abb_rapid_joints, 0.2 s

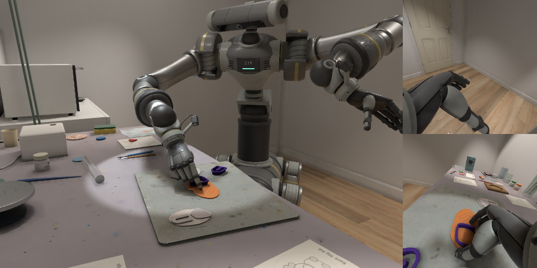R joints 100 31 -81 73 85 -38 19, 787 -41 18, -16 40 -90, 91 41 2, 39, tips 13 4 104, 13 74 105, 5 37 63, -9 34 56, -18 33 50. L joints 145 55 -128 109 -131 99 3, 707 396 176, 64 27 -72, 38 -93 -1, 81, tips 13 10 103, 18 -89 104, 3 -90 105, -11 -90 102, -24 -88 86. Torso joints 123. Camera 1479 191 325, -92 -30 -24, -30 95 0
T_ROB_R: MoveAbsJ [99.5,31.0,-81.1,73.0,84.8,-37.7,19.1], vmax, fine, tool0;
T_ROB_R: g_MoveTo 38.9;
T_ROB_R: Set_thumb [12.6,4.1,104.1];
T_ROB_R: Set_index [12.8,74.5,105.2];
T_ROB_R: Set_middle [5.4,36.7,62.7];
T_ROB_R: Set_ring [-8.5,33.7,55.5];
T_ROB_R: Set_little [-18.4,32.8,49.7];
T_ROB_L: MoveAbsJ [145.1,54.7,-127.7,109.4,-130.7,98.8,2.7], vmax, fine, tool0;
T_ROB_L: g_MoveTo 80.6;
T_ROB_L: Set_thumb [12.6,10.3,103.3];
T_ROB_L: Set_index [17.7,-89.0,104.3];
T_ROB_L: Set_middle [3.3,-89.5,105.3];
T_ROB_L: Set_ring [-10.6,-90.1,102.1];
T_ROB_L: Set_little [-23.6,-87.9,85.7];
Set_torso [123.3];

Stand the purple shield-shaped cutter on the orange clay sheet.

T_ROB_R: MoveAbsJ [100.1,31.6,-81.3,74.5,83.5,-37.7,20.7], vmax, fine, tool0;
T_ROB_R: Set_thumb [12.5,4.3,104.2];
T_ROB_R: Set_index [12.8,74.3,104.9];
T_ROB_R: Set_middle [5.4,36.9,62.2];
T_ROB_R: Set_ring [-8.6,33.6,54.9];
T_ROB_R: Set_little [-18.2,32.9,49.8];
